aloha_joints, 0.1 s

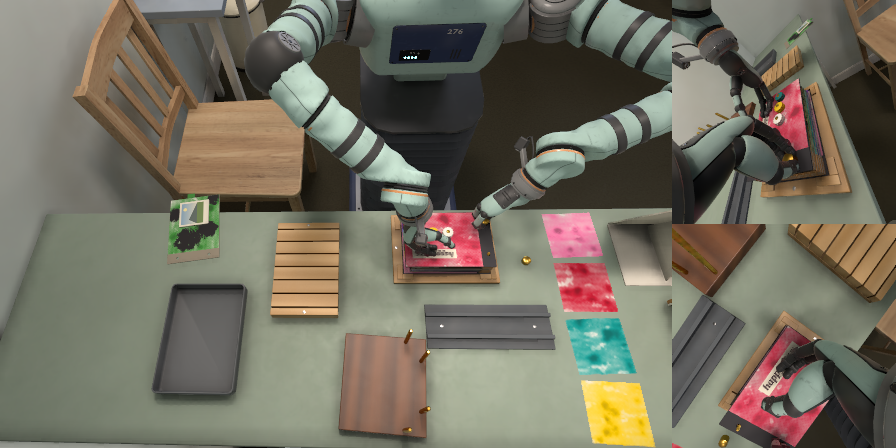R joints 126 44 -118 97 136 -45 172, 549 -1 90, 18 80 -57, -13 -55 -82, 36, tips 13 15 105, 20 63 105, 5 63 105. L joints 95 70 -84 121 93 -47 28, 479 101 71, -1 2 -100, -48 88 2, 5, tips 14 -31 103, 20 -47 105, 5 -50 105. Torso joints 151. Base. Camera 892 -163 883, -45 -6 -89, -2 100 -5
[1.658, 1.228, -1.473, 2.118, 1.621, -0.821, 0.482, 0.06, 0.014, -0.031, 0.103, 0.020, -0.047, 0.105, 0.005, -0.050, 0.105, 2.206, 0.770, -2.054, 1.690, 2.375, -0.790, 3.002, 0.45, 0.013, 0.015, 0.105, 0.020, 0.063, 0.105, 0.005, 0.063, 0.105, 0.151, 0.000, 0.000, 0.000]

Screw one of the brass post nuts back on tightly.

[1.576, 1.174, -1.350, 1.942, 2.138, -0.958, -0.274, 0.00, 0.014, -0.038, 0.101, 0.019, -0.044, 0.104, 0.005, -0.045, 0.103, 2.207, 0.772, -2.053, 1.691, 2.374, -0.789, 3.002, 0.47, 0.013, 0.015, 0.105, 0.020, 0.064, 0.105, 0.005, 0.067, 0.106, 0.150, 0.000, 0.000, 0.000]
